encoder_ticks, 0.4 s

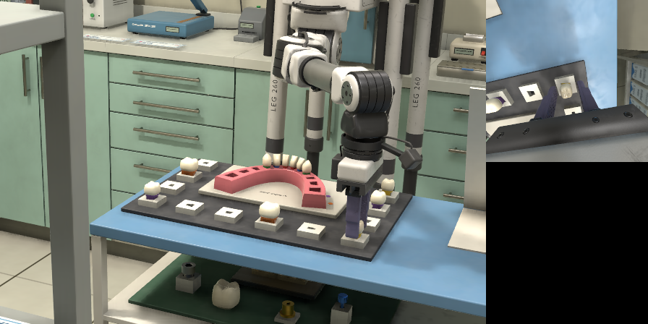R joints -11 97 -94 36 -82 93 -48, 855 342 41, 0 1 -100, 100 9 0, 40. Torso joints 580. Camera 2031 738 554, -84 -44 -32, -47 88 3
1923,3149,977,2457,1111,3106,1501,40,580

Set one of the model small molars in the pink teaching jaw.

1924,3149,977,2459,1112,3106,1501,15,580
